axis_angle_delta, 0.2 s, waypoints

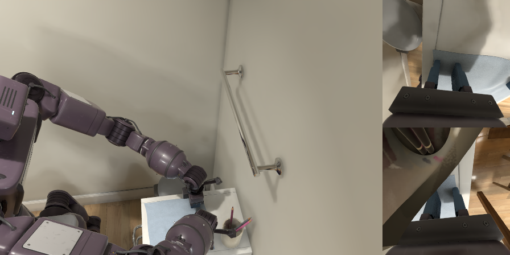R 717 -121 14, -1 0 -100, 4 -100 0, 28. L 713 60 13, 0 1 -100, 6 -100 -1, 28. Camera 601 -604 1173, 10 68 -73, 99 -14 1

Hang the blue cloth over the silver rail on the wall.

right position: 0.0 0.5 -0.1; rotation: 0.96 -0.22 0.15 0.7; gripper: 1.8
left position: 0.0 -0.5 -0.1; rotation: -0.18 -0.59 -0.79 0.3; gripper: 1.8
